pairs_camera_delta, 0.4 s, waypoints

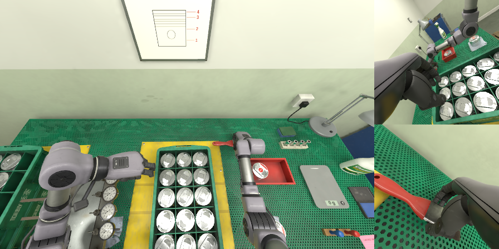R 312 118 868, 0 52 85, 2 -85 52, 46, tips 15 16 124, 23 77 125, 5 77 125, -12 42 56, -28 39 51. L -151 177 474, 17 48 86, -95 31 1, 28, tips 15 -26 125, 22 -69 125, 5 -68 125, -11 -40 66, -27 -38 59. Base. Head 0 58. Camera 829, 0 -53 -85

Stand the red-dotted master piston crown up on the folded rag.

R: position x=+0 y=+7 z=+10 grip=-15 thumb thumb_x=+1 thumb_y=+14 thumb_z=-2 index index_x=-1 index_y=-8 index_z=-1 middle middle_x=+0 middle_y=-8 middle_z=-1 ring ring_x=+0 ring_y=-1 ring_z=+0 little little_x=+0 little_y=+0 little_z=+0 | L: position x=+0 y=+0 z=+0 grip=-1 thumb thumb_x=+0 thumb_y=+0 thumb_z=+0 index index_x=+0 index_y=+0 index_z=+0 middle middle_x=+0 middle_y=+0 middle_z=+0 ring ring_x=+0 ring_y=+0 ring_z=-1 little little_x=+0 little_y=+0 little_z=+0 | head pan=+0.2 tilt=+0.0
